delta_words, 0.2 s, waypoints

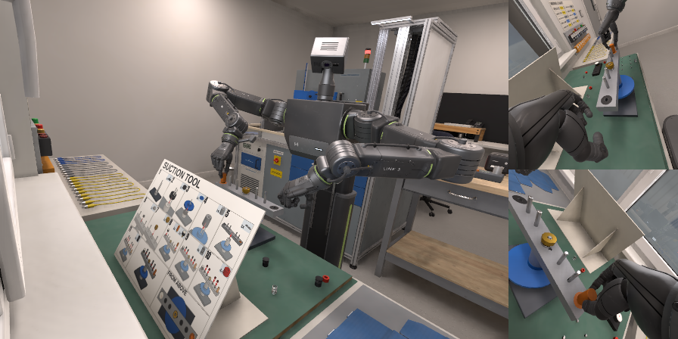R -90 287 927, 1 100 2, -46 2 -89, 6, tips 12 26 104, 13 53 105, 5 37 54, -8 34 49, -18 33 44. L 135 291 677, 6 96 26, 97 0 -23, 17, tips 14 -19 90, 14 -60 92, 5 -37 62, -8 -34 55, -18 -33 50. Base. Camera 1273, 2 27 96, 100 -8 0

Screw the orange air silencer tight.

R left 1 near 1 tipnear 1 cw 33 tipleft 1 close 6t502510497i502488496m500501499r500501499l500501499 L right 0 tipaway 0 open 1t499500500m500500500r500500500l500500500 B500500500
